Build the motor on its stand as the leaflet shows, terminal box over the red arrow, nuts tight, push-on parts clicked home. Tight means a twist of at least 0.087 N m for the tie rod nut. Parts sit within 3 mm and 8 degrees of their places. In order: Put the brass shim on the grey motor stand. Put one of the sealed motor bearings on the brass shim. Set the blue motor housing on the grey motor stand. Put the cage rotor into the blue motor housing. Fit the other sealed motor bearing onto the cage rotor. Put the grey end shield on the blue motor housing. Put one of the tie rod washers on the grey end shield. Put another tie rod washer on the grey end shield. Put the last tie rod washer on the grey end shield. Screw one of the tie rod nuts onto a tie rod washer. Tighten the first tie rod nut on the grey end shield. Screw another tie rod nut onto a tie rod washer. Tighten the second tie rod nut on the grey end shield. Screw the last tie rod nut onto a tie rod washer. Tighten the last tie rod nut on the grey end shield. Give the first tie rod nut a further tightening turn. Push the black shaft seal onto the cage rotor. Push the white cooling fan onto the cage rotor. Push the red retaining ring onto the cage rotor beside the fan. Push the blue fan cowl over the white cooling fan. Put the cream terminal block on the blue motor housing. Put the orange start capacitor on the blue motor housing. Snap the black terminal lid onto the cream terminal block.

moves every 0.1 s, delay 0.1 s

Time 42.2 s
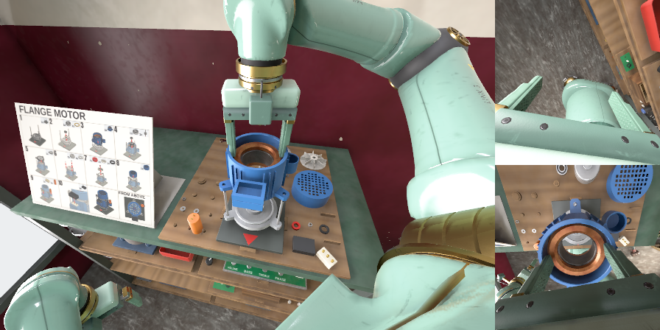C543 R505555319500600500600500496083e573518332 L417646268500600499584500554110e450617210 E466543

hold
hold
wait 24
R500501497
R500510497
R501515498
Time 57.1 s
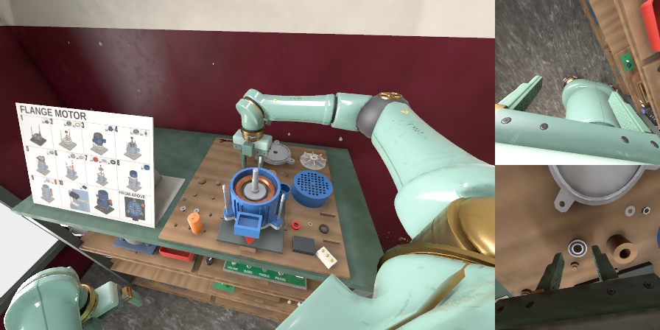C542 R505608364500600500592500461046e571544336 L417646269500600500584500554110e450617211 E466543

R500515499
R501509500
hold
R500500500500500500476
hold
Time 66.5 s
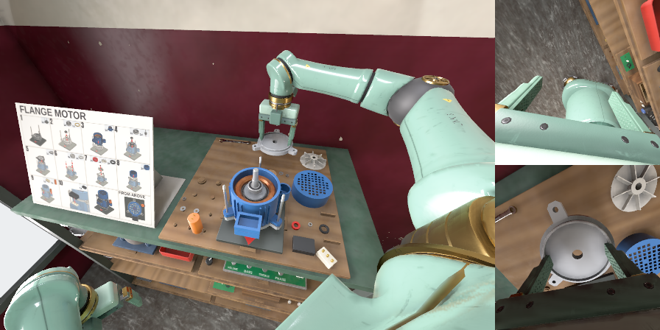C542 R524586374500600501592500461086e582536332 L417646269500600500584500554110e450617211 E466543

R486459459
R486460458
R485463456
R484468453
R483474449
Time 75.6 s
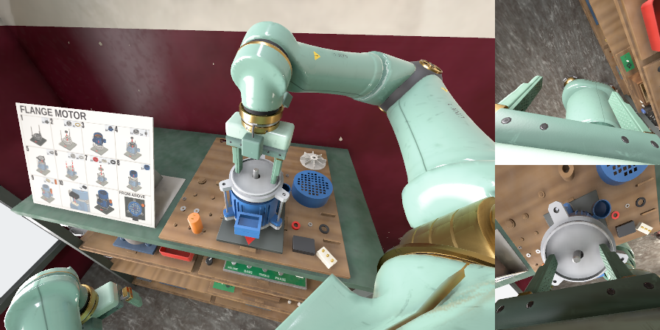C542 R505570319498600504592503461070e574530335 L417646269500600500584500554110e450617211 E466543

hold
hold
hold
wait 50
R500500500498500498500
R500499501496499497500
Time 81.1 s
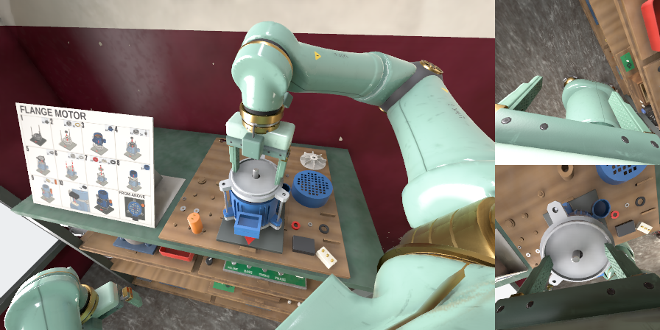C542 R505570319498600503592503461086e575530335 L417646269500600500584500554110e450617211 E466543

hold
R500499500
hold
hold
hold
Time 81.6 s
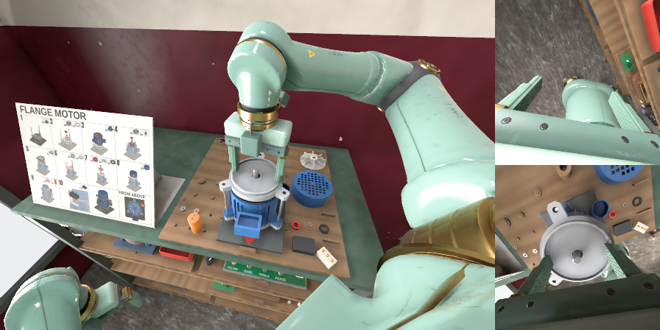C542 R505570319500600500592500462086e574530335 L417646268500600500584500554110e450617210 E466543

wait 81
R500500499
R500502499
R500503499
R500503500
R500503500
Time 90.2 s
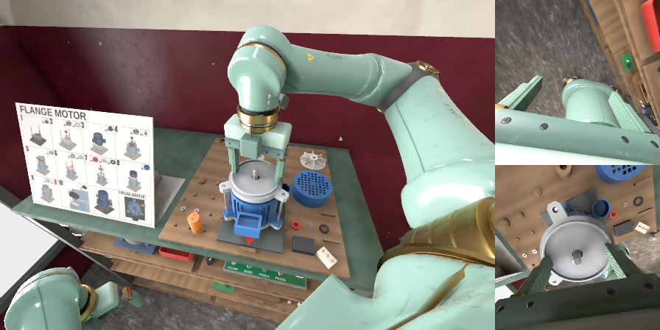C542 R505572319500600500592500462086e574531335 L417646268500600500584500554110e450617210 E466543

R500503499
R500504499
R500504499
R500502499
hold
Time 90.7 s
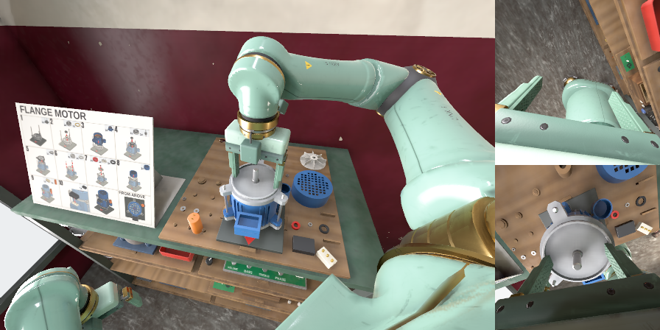C542 R505574319500600500592500462086e574532335 L417646269500600500584500554110e450617211 E466543

hold
hold
hold
hold
hold
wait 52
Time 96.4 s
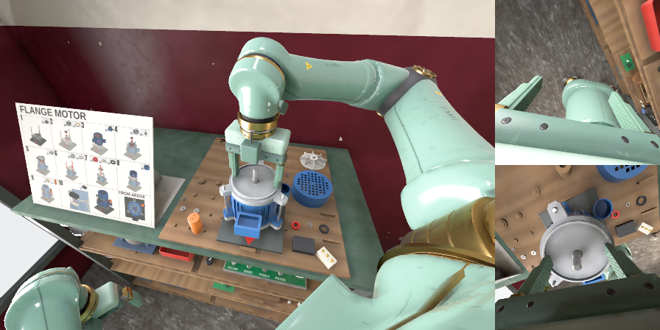C542 R505574319500600500592500462086e574532335 L417646268500600500584500554110e450617211 E466543

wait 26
R500500499500500499490
R500500499500500499490
R500500500500500500492
R500500500500500500494
R501494500
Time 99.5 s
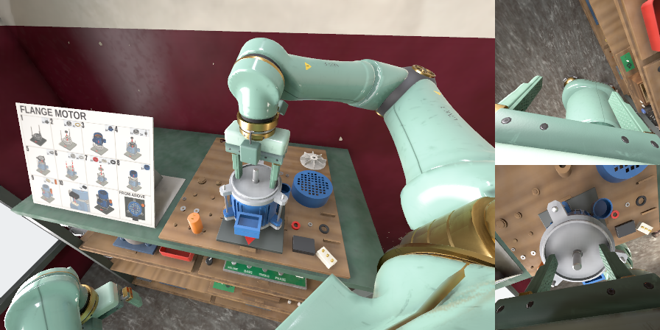C542 R505574319500600500592500462069e574532335 L417646269500600500584500554110e450617211 E466543

R500483500
R501473502
R504467507501499500500
R509475515501496499500
R516495528502494499500
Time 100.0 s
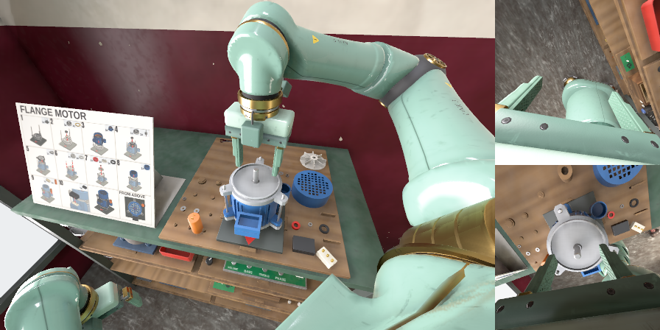C542 R506564321500600500593500462070e574526334 L417646269500600500584500554110e450617211 E466543

R522513538503492499500
R525522543504490499500
R525530543504490499460
R522539539504492499460
R520546535504493499460
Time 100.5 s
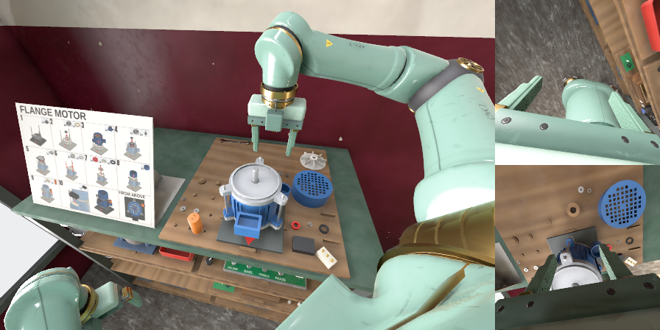C542 R517571341501600505597500477068e587529329 L417646269500600500584500554110e450617211 E466543

R519548532504493499490
R518548531504493500500
R518547530503493500500
R516541526503494500500
R511530518503496500500
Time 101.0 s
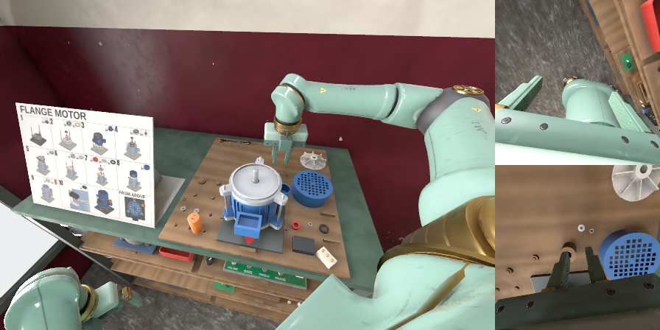C542 R528596359502599510600499491027e594539326 L417646269500600500584500554110e450617211 E466543

R506518511502497500500
R503507504
R501502501
hold
hold
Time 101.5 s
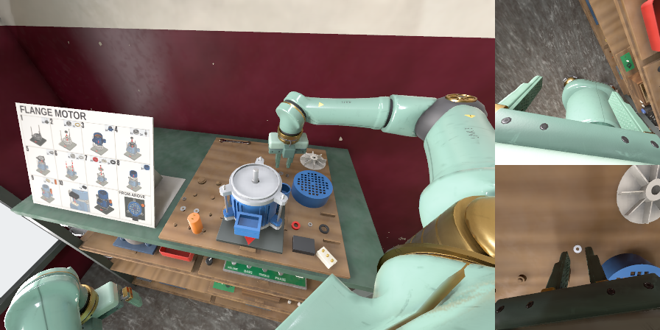C542 R532606365501599513600499496027e595541325 L417646269500600500584500554110e450617211 E466543

R499511501
R499522503501500501500
R500520503
R500512502
R500506500
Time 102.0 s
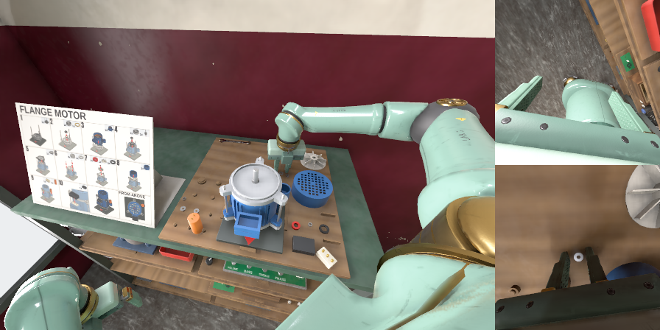C542 R531613366501599514600500495027e594544326 L417646268500600500584500554110e450617210 E466543

R500502500500500500484
hold
hold
hold
R500498499
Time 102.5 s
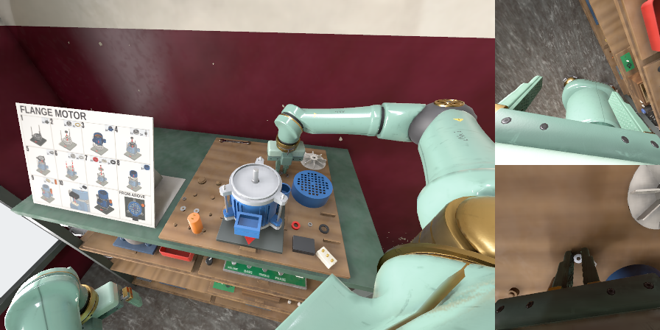C542 R531614367500599514600500495014e593544326 L417646269500600500584500554110e450617211 E466543

R500487498500500500496
R499474498
R491466496500502500500
R482462494500503500500
R473459494500504499500
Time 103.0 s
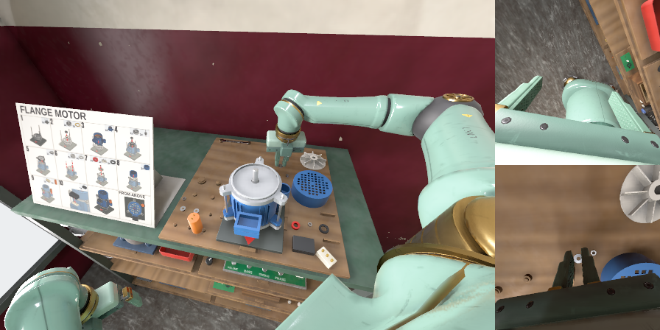C542 R528602365500599514600501494014e594542326 L416646269500600500584500554110e450617211 E466543

R467456494499505499500
R464455493499506500500
R464456492500506500500
R466458493500505500500
R469461493500504500500
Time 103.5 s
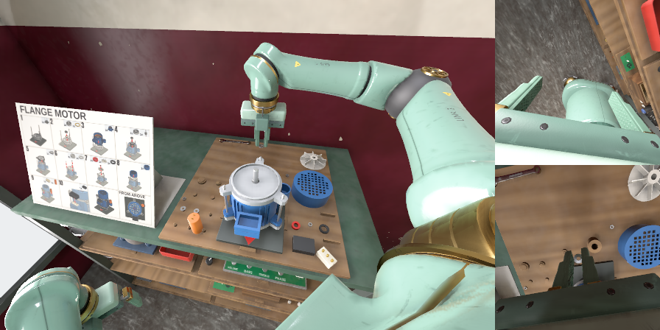C542 R510578362502599513599500484014e579532333 L417646269500600500584500554110e450617211 E466543

R476469495500503500500
R484480497500503500500
R493490498
hold
hold
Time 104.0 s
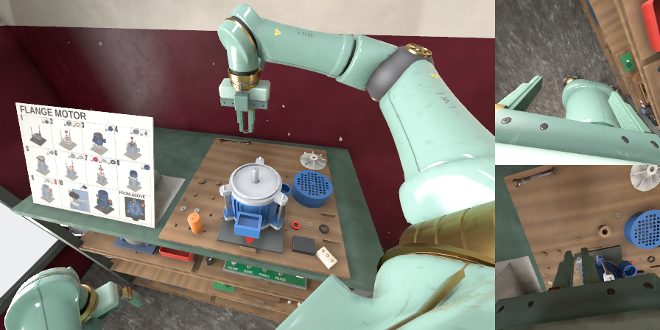C542 R501566360503599513598500479014e568524336 L417646268500600500584500554110e450617211 E466543

R500500500
hold
Le493500496
Le486501493
Le486501493
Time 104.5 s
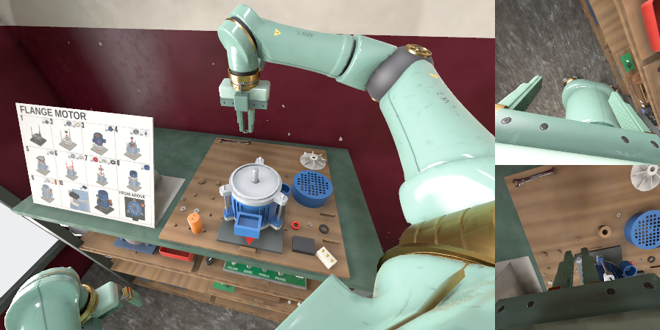C542 R500566360503599513598500479014e567524336 L417646269500600500584500554110e449617210 E466543

hold
hold
hold
B494501499
B481505499
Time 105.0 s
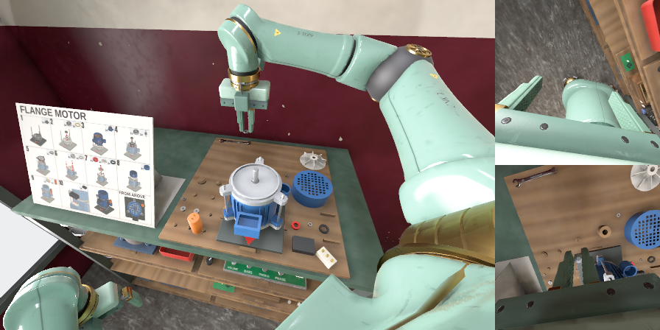C542 R500566360503599513598500479014e567524336 L417646268500600499584500554110e445617208 E466543

B467508498
B459510496
B460510497
B470508498
B484504499
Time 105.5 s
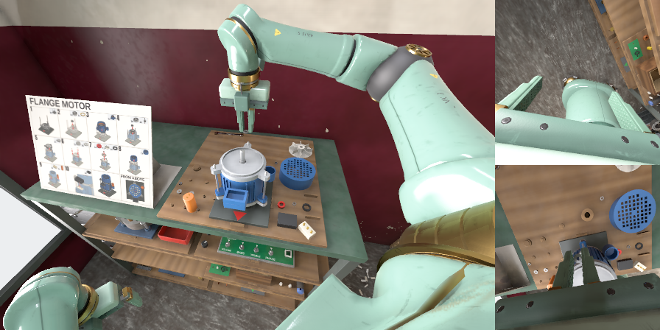C542 R500566360503599513598500479014e567525338 L416646269500600500584500554110e444617211 E466543

hold
hold
hold
hold
hold
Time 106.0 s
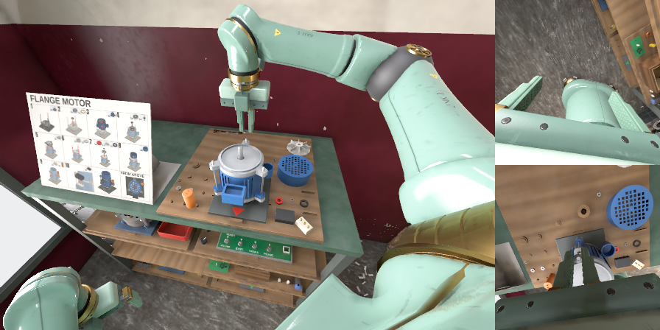C542 R500566360503599513598500479014e568524336 L417646269500600500584500554110e445617208 E466543

hold
R501506499
R501511498
R501511499
R500510500
